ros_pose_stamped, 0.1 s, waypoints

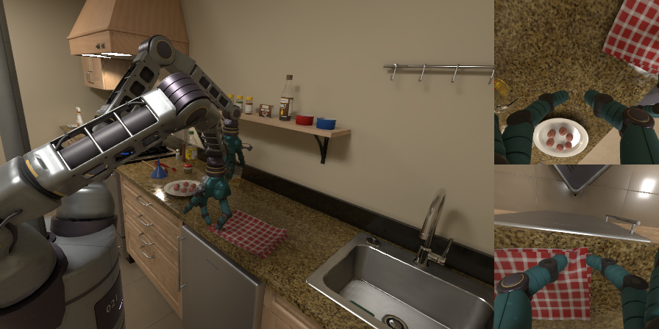R 424 424 48, 0 0 -100, -79 61 0, 36, tips 0 -33 231, 37 157 213, 0 31 234, -37 164 206. L 466 708 168, 0 1 -100, -26 -97 -1, 30, tips 0 30 232, 37 -164 207, 0 -28 234, -37 -164 206. Camera 541 -620 669, 2 95 -31, 100 0 7
right_pose: {position: {x: 0.4239, y: 0.4242, z: 0.0478}, orientation: {x: 0.439, y: -0.898, z: 0.000, w: 0.002}}
right_gripper: {position: 0.0357}
right_thumb: {thumb_x: 0.0000, thumb_y: -0.0333, thumb_z: 0.2315}
right_index: {index_x: 0.0368, index_y: 0.1571, index_z: 0.2129}
right_middle: {middle_x: 0.0000, middle_y: 0.0307, middle_z: 0.2344}
right_ring: {ring_x: -0.0368, ring_y: 0.1639, ring_z: 0.2064}
left_pose: {position: {x: 0.4661, y: 0.7079, z: 0.1683}, orientation: {x: -0.991, y: 0.131, z: 0.001, w: 0.004}}
left_gripper: {position: 0.0300}
left_thumb: {thumb_x: 0.0000, thumb_y: 0.0301, thumb_z: 0.2317}
left_index: {index_x: 0.0368, index_y: -0.1639, index_z: 0.2068}
left_middle: {middle_x: 0.0000, middle_y: -0.0281, middle_z: 0.2344}
left_ring: {ring_x: -0.0368, ring_y: -0.1642, ring_z: 0.2063}

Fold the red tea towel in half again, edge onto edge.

right_pose: {position: {x: 0.4239, y: 0.4260, z: 0.0428}, orientation: {x: 0.440, y: -0.898, z: 0.002, w: 0.001}}
right_gripper: {position: 0.0360}
right_thumb: {thumb_x: 0.0000, thumb_y: -0.0334, thumb_z: 0.2314}
right_index: {index_x: 0.0369, index_y: 0.1642, index_z: 0.2067}
right_middle: {middle_x: 0.0000, middle_y: 0.0304, middle_z: 0.2344}
right_ring: {ring_x: -0.0369, ring_y: 0.1633, ring_z: 0.2070}
left_pose: {position: {x: 0.4661, y: 0.7079, z: 0.1681}, orientation: {x: -0.991, y: 0.131, z: 0.001, w: 0.003}}
left_gripper: {position: 0.0302}
left_thumb: {thumb_x: 0.0000, thumb_y: 0.0304, thumb_z: 0.2315}
left_index: {index_x: 0.0369, index_y: -0.1641, index_z: 0.2071}
left_middle: {middle_x: 0.0000, middle_y: -0.0288, middle_z: 0.2349}
left_ring: {ring_x: -0.0369, ring_y: -0.1636, ring_z: 0.2066}
